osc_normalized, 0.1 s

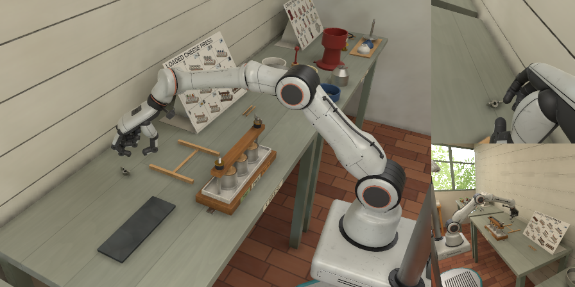R 830 56 911, 0 0 -100, 84 55 0, 19, tips 24 38 154, 24 95 156, 9 62 106, -14 57 94, -30 55 85. Camera 95 1032 1772, 34 -75 -56, -91 -41 0

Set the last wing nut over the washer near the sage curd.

[0.062, 0.042, -0.035, 0.002, -0.002, 0.082, 0.72, 0.000, 0.000, 0.000, 0.000, 0.000, 0.000, 0.000, 0.000, 0.000, 0.000, 0.000, 0.000, 0.000, 0.000, 0.000]
